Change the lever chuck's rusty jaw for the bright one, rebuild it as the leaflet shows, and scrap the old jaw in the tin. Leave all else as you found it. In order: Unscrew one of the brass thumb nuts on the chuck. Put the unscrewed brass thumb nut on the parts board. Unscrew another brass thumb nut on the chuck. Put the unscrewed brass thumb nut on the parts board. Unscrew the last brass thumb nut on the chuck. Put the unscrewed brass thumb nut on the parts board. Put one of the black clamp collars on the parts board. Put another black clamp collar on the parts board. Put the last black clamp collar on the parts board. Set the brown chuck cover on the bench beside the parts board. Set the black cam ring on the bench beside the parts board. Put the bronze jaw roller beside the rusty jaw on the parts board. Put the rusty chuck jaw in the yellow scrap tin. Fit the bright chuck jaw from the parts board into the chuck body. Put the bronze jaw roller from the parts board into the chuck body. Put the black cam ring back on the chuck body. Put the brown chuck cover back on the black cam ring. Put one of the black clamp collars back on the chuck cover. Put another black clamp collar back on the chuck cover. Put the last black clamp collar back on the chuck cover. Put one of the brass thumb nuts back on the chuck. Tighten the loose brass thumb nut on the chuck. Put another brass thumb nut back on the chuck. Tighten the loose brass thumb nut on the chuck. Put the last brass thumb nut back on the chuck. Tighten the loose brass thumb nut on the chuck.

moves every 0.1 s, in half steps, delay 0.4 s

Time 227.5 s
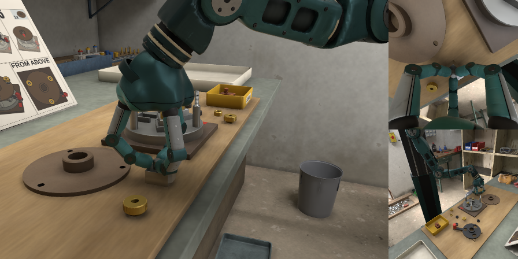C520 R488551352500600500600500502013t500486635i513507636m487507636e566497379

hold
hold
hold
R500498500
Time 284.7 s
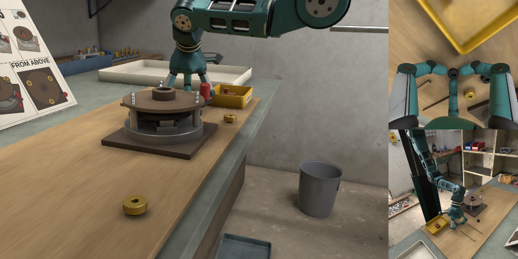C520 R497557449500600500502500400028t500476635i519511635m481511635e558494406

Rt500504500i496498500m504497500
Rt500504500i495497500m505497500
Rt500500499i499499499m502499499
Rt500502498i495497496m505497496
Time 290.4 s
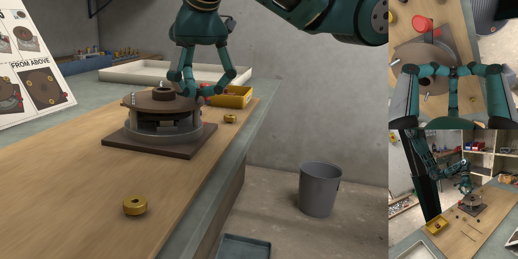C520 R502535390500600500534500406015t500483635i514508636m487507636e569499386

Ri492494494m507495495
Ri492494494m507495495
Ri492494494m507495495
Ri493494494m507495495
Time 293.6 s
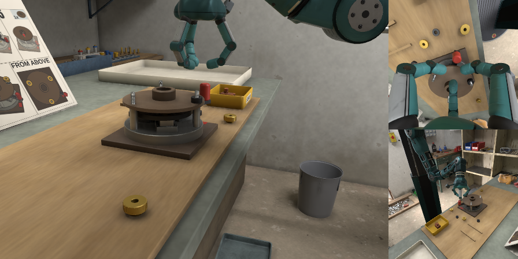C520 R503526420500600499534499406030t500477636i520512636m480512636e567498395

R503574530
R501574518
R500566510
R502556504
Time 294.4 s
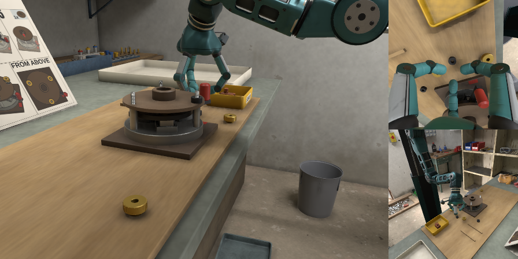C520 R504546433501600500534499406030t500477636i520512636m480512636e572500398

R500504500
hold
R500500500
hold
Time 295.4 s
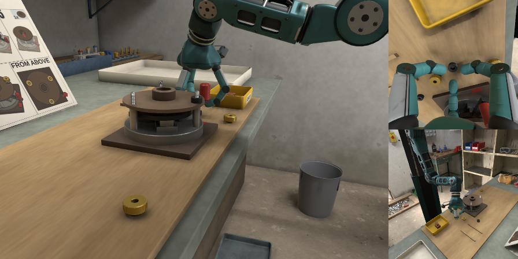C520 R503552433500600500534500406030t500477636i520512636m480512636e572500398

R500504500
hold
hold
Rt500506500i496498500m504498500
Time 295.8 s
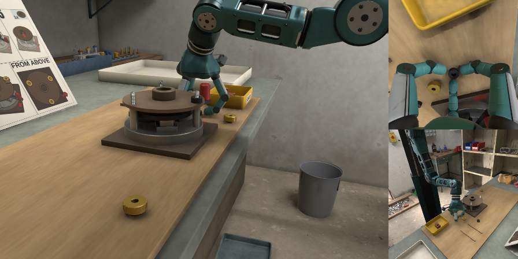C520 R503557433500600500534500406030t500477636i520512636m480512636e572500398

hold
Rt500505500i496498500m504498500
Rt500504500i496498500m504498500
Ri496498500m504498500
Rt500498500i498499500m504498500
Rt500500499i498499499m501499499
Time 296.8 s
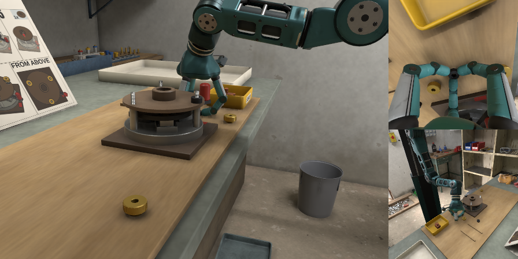C520 R503557433500600500534500406018t500482637i516509637m485508637e572500398

R500496500
R500490500
R500484500
R500480500
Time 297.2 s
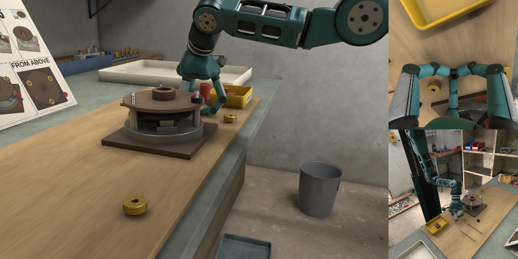C520 R503557433500600500534500406016t500484635i515508636m486508635e572500398

R500472500
R500462500
R496448499
R495430496
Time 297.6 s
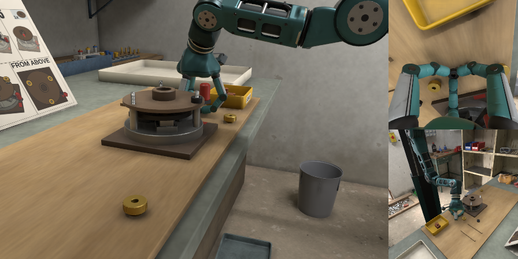C520 R503555433500600500534500406016t500484636i515508636m486508636e572500398

R490418490
R485414484
R477424475t500505498i493497497m506497496
R468438466t500505497i493496496m507496495
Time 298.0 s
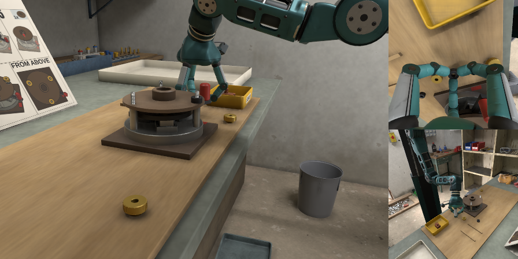C520 R503546433500600500534500406016t500484636i515508636m486508636e571499398

R460458457i492496495
R453474449t500503498i495497497m504498497
R451490448
R453500449
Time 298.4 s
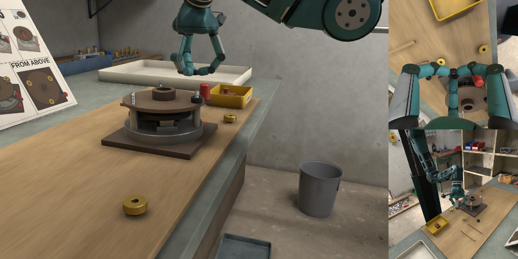C520 R499529429500600500534500406016t500484636i515508636m486508636e563497398

R460506457
R468510463
R478512476
R487514488
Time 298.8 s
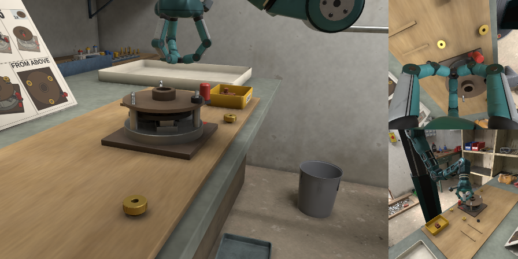C520 R490525419500600500533500406016t500484636i515508636m486508636e555493395

R495512494
hold
R500502500
hold
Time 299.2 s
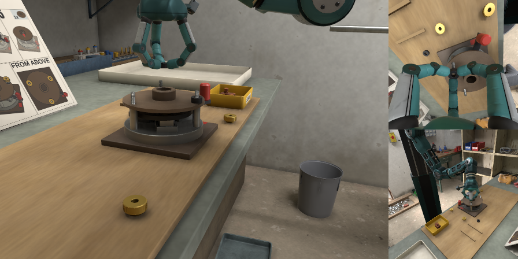C520 R484527413500600500534500406016t500484636i515508636m486508636e552492393

hold
hold
R500502500
R502508501
R503510500
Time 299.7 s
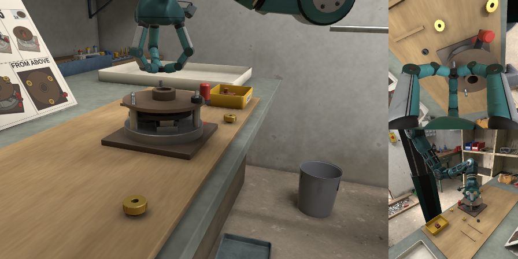C520 R484528412500600500534500406016t500484636i515508636m486508636e552492393

R503512500
R500510500
R500512500
R500510500
R502512501
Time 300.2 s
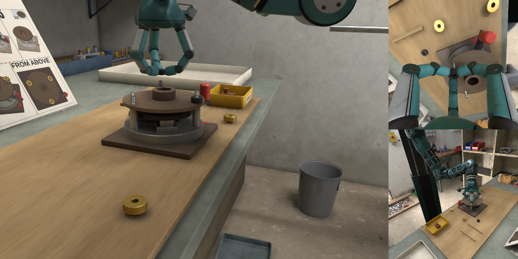C520 R484530412500600500534500406016t500484636i515508636m486508636e553492393

R500512500i494498497m504499498
R502512501
R500512500
R500512500i494498496m504499498
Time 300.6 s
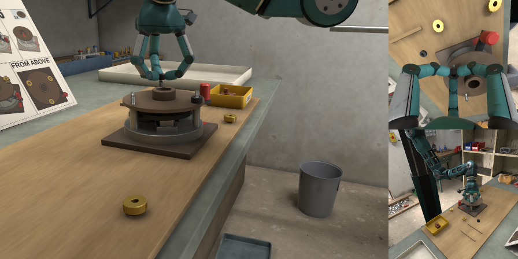C520 R484532412500600500534500406016t500484636i515508636m486508636e553493393

R500512500
R500512500i494498497m505499498
R500512500i494498497m505499498
R500512500i494498497m505499498
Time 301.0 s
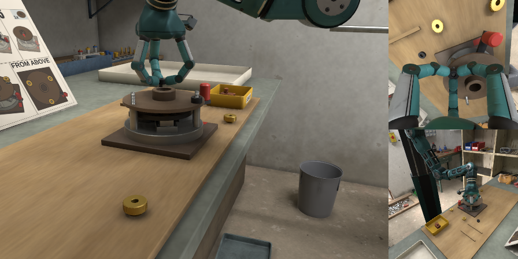C520 R484535412500600500534500406016t500484636i515508636m486508636e554493393

R500508500i494498497m505499498
Ri494498497m505499498
Ri494498497m505499498
Ri494498497m505499498
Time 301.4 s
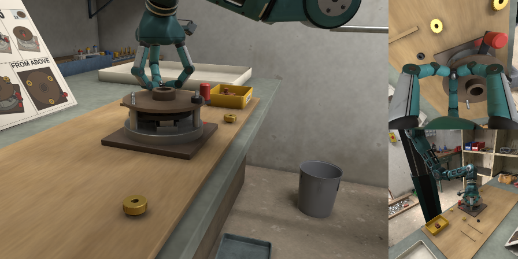C520 R484538412500600500534500406016t500484636i515508636m486508636e554493393

Ri494498497m505499498
Rt500502499i497499499m502499499
Rt500500499i499500500m501500500
Rt500499500i501500500m499500500
Rt500498500i501501500m498501500
Rt500498500i502501500m498501500
Rt500497500i503501500m497502500
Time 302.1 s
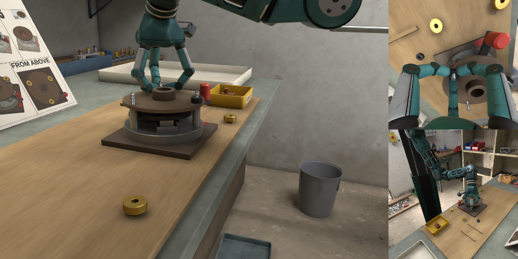C520 R484538412500600500534500406017t500483636i515509636m486508636e554493393

Rt500495500i505503500m495503500
hold
hold
hold
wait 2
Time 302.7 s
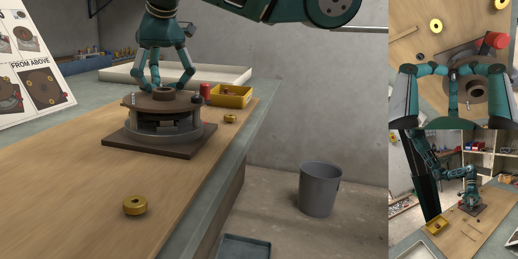C520 R484538412500600500534500406027t500478636i519511636m481511636e554493393

R500494500
R502484501
R502472501t500500501
R500462500
R495460506500498500500
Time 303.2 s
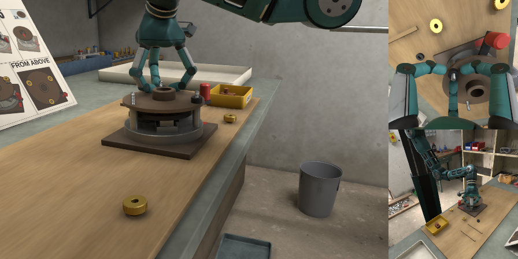C520 R484538412500600500534500406031t500477636i521512636m480512636e554493393

R485464514500494500500
R472474527500488500500
R454484541500480500500
R444498551500476500500
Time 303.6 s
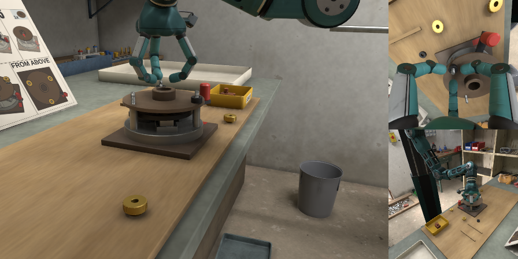C520 R484531413500600500534500406031t500476637i521512636m480512636e553492393

R443512549500476500500
R453532539500480500500
R466552532502484501500
R477566523500488503500
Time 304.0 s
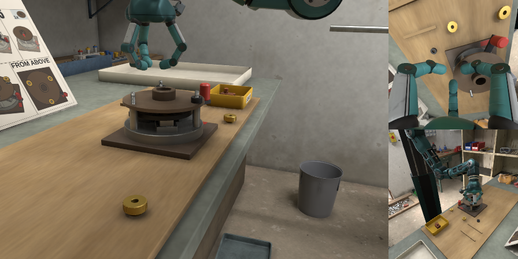C520 R476527420500600500545500411031t500476637i521512636m480512636e546488397

R485572516500492503500
R491568508
R496558505
R499544502
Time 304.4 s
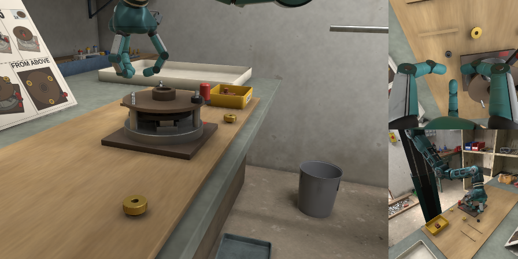C520 R468537427501600500556500417031t500476637i521512636m480512636e542485401

R499532502
R500520500
hold
hold
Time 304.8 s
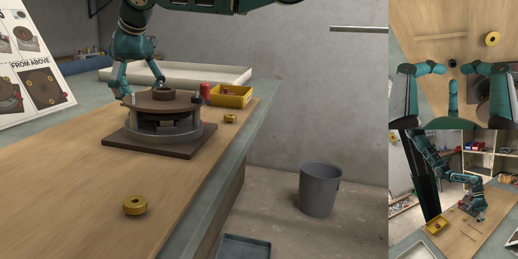C520 R466549428500600500557500418031t500476637i521512636m480512636e541484402

hold
R500502500
hold
R500500500
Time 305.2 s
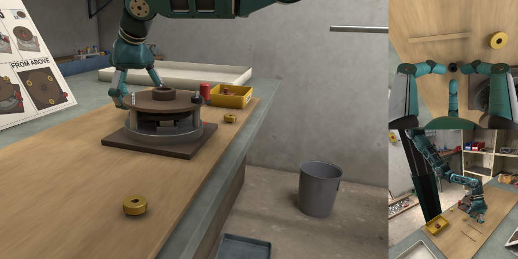C520 R466551428500600500557500418031t500476637i521512636m480512636e541483402

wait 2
R500512500
R497524500
R497528500
R499522502
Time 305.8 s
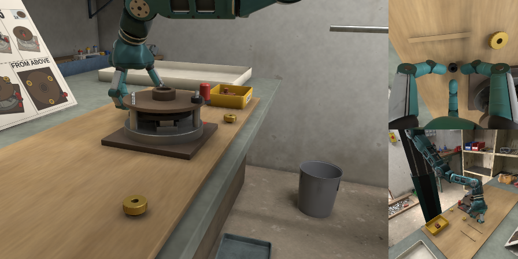C520 R466551428500600500557500418031t500476637i521512636m480512636e541483402

R500514500
hold
R500500500
hold
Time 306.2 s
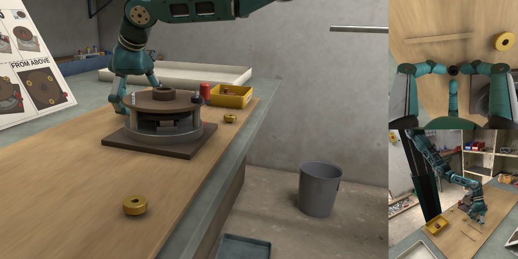C520 R466556428500600500557500418031t500476637i521512636m480512636e539482402

Rt500503500i498499500m502499500
Rt500505500i496498500m504498500
Ri496498500m504498500
Rt500504500i496498500m504498500
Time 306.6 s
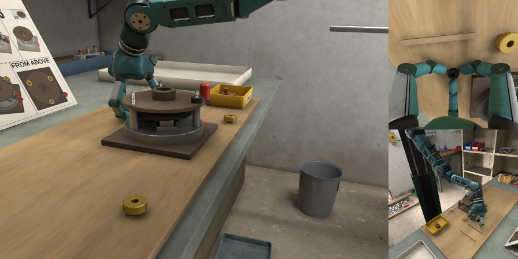C520 R466557428500600500557500418031t500477637i521512636m480512636e539482402

Rt500503500i496498500m504498500
Rt500504500i496498500m504498500
Rt500501500i498499500m504497500
Rt500501498i497498498m503498498
Rt500503496i494496495m506497495
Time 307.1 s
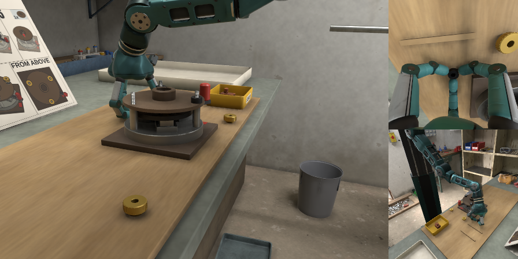C520 R466557429500600500557500418020t500482637i517510636m484509636e539482402

Rt500506495i491495493m508495493
Ri492495494
Rt500505497m507496495
Rt500505498
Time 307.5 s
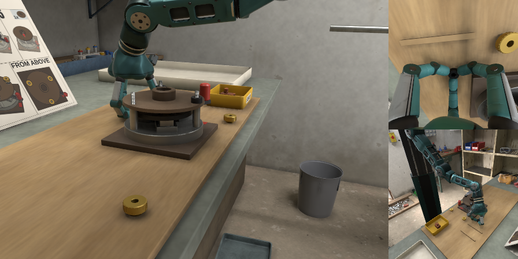C520 R466557428500600500557500418017t500483636i515509637m486508637e539482402

hold
hold
R500494500
R500486500
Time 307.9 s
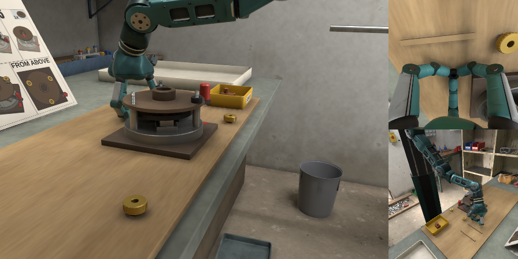C520 R466557428500600500557500418016t500484635i515508636m487508635e539482402

R500480500
R501476498
R501466498
R501456498
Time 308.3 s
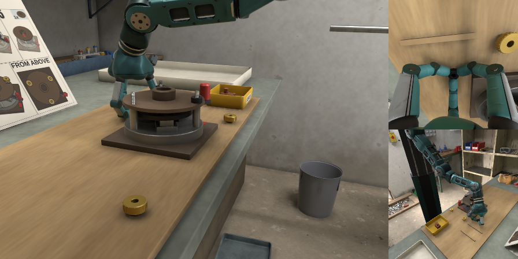C520 R466556429500600500557500418016t500484636i515508636m487508635e539482402

R500440493
R501426486
R504418475498502499500
R506420462498504499500
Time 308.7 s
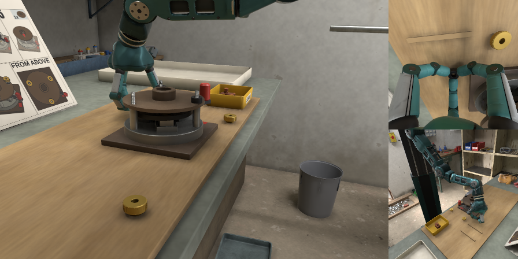C520 R466549428500600500557501418016t500484636i515508636m487508635e541484401

R508434446498506499500
R512450434501506498500
R518468420501508498500
R520482410498510499500
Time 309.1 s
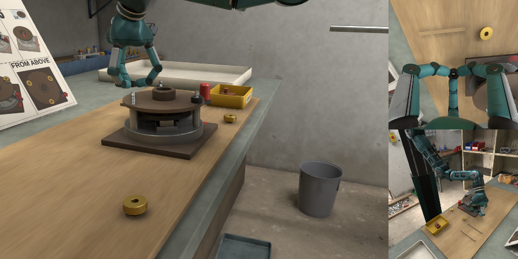C520 R466535425499600500556500417016t500484636i515508636m487508635e542484399

R520492410498510499500
R518500416500510497500
R516504426501508498500
R512506434500506500500
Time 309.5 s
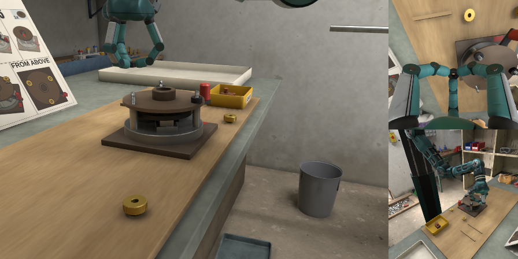C520 R470525408499600500551500414016t500484636i515508636m487508635e543486392

R511508446498504499500i493494495
R508510456498504499500i493494495
R503512472i493494495
R501512486500502500500i493494495
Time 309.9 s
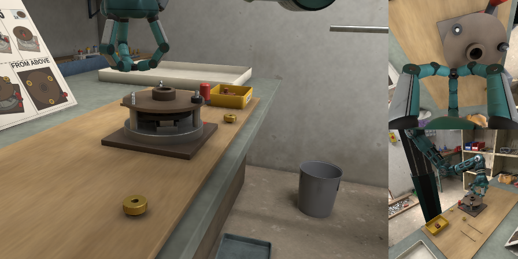C520 R473526394500600501546501411016t500484636i515508636m487508635e544487385

R501508496i493494495
R501504498i493494495
Ri493494495
Ri493494495
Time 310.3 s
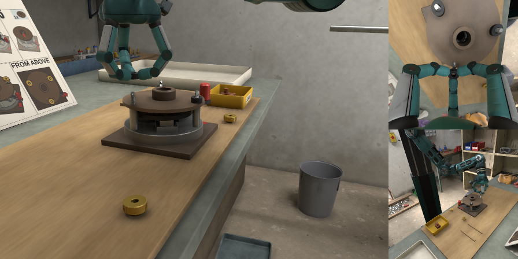C520 R474528386500600500544500410016t500484636i515508636m487508635e545487382

Ri493494495
Ri493494495
Ri493494495
Ri493494495
Ri493494495
R500502500i493494495
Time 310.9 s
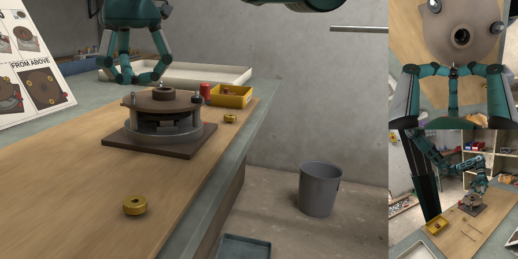C520 R475529385500600500544500410016t500484636i515508636m487508635e545487382

R500508500i493494495
R499510502i493494495m506495495
R497510500i493494495m506495495
R497510500i493494495m506495495
R498510499i493494495m506495495
R500510500i493494495m506495495
R500512500i493494495m506495496
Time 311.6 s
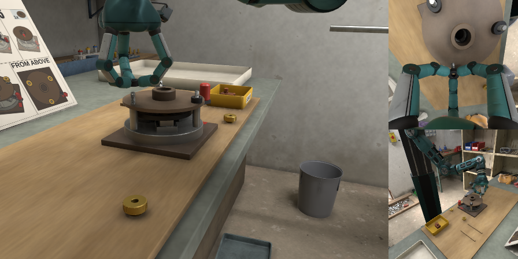C520 R474530385500600500544500410016t500484636i515508636m487508635e545487382

R500512503i493494495m506495496
R500512503i493493495m506495496
R500512500i493493495m506495495
R500512500i493493495m506495495
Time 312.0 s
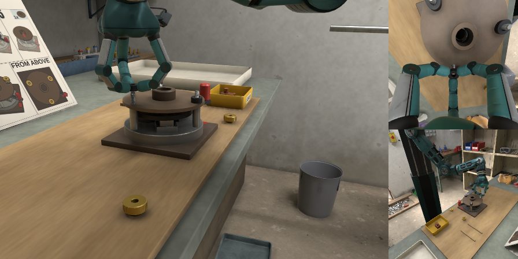C520 R474533385500600500544500410016t500484636i515508636m487508635e545487382

R500512500i494493495m506495495
R500512500i494493495m506495495
R500512500i494493495m506495496
R500510500i494493495m506495496
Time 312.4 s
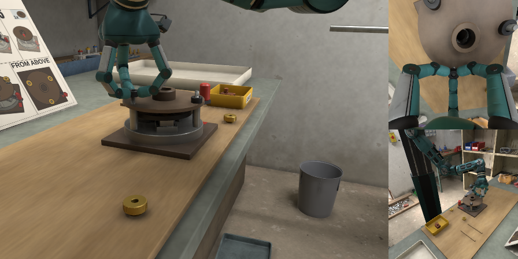C520 R474535386500600500544500410016t500484636i514508636m487508636e546487382

R500506500i494493495m506495496
Ri494493495m506495495
Ri494493495m506495495
Ri494493495m506495495
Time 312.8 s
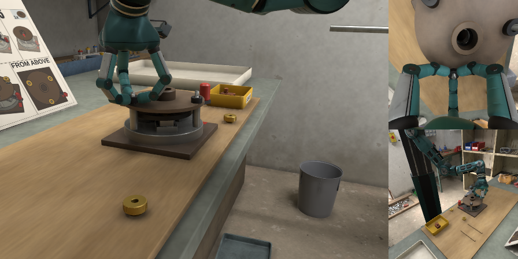C520 R474538386500600500544500410016t500484636i515508636m487508636e546488382

Rt500504498i495495496m505496497
Rt500501499i498498499m502499499
Rt500499500i501500500m499500500
Rt500499500m499501500
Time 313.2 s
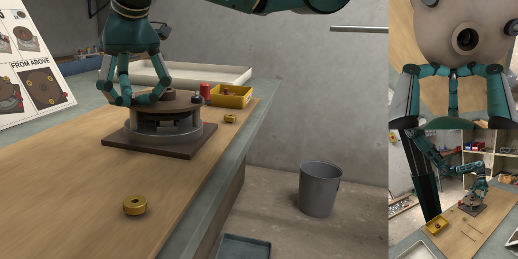C520 R474538386500600500544500410016t500484636i515508636m487508635e546488382

Rt500498500i502501500m498501500
Rt500498500i502501500
Rt500494500i505503500m495503500
Rt500495500i504502500
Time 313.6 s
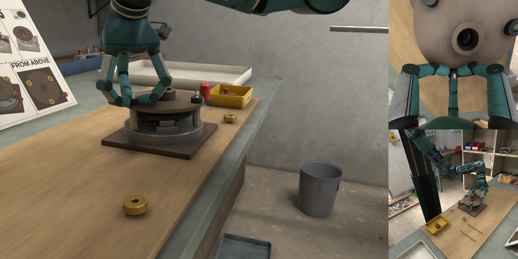C520 R474538386500600500544500410019t500482636i516509636m485509636e546488382

R500500503
hold
hold
R500498500
R501496498
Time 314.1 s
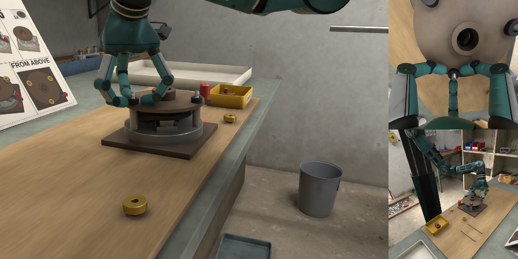C520 R474538386500600500544500410030t500476636i520512636m480511636e546488382

R501486498
R501476498
R500466500
R500460500
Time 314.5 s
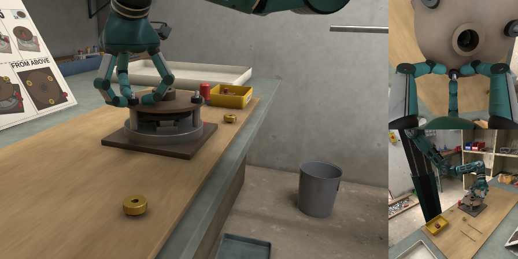C520 R474538386500600500544500410030t500476636i520512636m480512636e546488382

R501456496500498500500
R504458485500496500500
R506462462500488500500
R509466439500482500500
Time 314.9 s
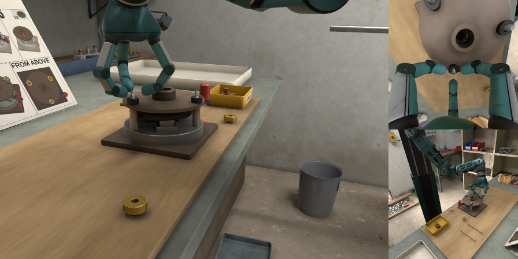C520 R474531386500600500544500410031t500476636i520512636m480512636e545487382

R513474417500474500500
R516484402500470500500
R518494393498468499500
R518498393498468499500
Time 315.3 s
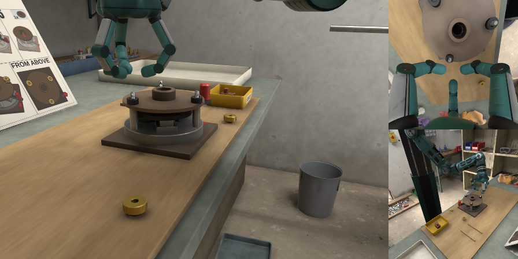C520 R475523379500600500551500414031t500476636i520512636m480512636e545486379

R517500398500470500500
R516502406500472500500
R516504416500474500500
R514504428498478499500
